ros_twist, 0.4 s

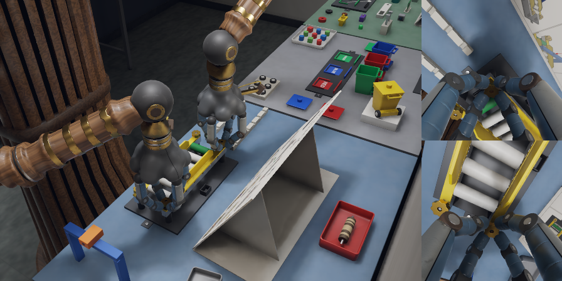R 438 -144 83, 0 0 -100, 95 -31 0, 19, tips 0 -20 178, 19 1 179, 0 19 179, -19 0 179. L 436 112 82, 0 0 -100, 99 11 0, 18, tips 0 18 179, 19 0 179, 0 -20 179, -19 0 178. Base. Camera 917 -655 827, -43 64 -63, 84 54 -3

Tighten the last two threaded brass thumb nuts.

right_twist: {linear: {x: 0.000, y: 0.000, z: -0.001}, angular: {x: 0.01, y: 0.00, z: -1.93}}
right_gripper: {position: 0.005}
right_thumb: {thumb_x: 0.000, thumb_y: -0.026, thumb_z: 0.014}
right_index: {index_x: 0.042, index_y: -0.006, index_z: 0.024}
right_middle: {middle_x: 0.004, middle_y: 0.042, middle_z: 0.024}
right_ring: {ring_x: -0.043, ring_y: 0.003, ring_z: 0.024}
left_twist: {linear: {x: 0.001, y: -0.001, z: 0.000}, angular: {x: 0.00, y: 0.00, z: -1.94}}
left_gripper: {position: 0.005}
left_thumb: {thumb_x: 0.000, thumb_y: 0.032, thumb_z: 0.017}
left_index: {index_x: 0.039, index_y: -0.005, index_z: 0.022}
left_middle: {middle_x: -0.003, middle_y: -0.042, middle_z: 0.024}
left_ring: {ring_x: -0.038, ring_y: 0.003, ring_z: 0.021}
cmd_vel: {linear: {x: 0.000, y: 0.000}, angular: {z: 0.000}}
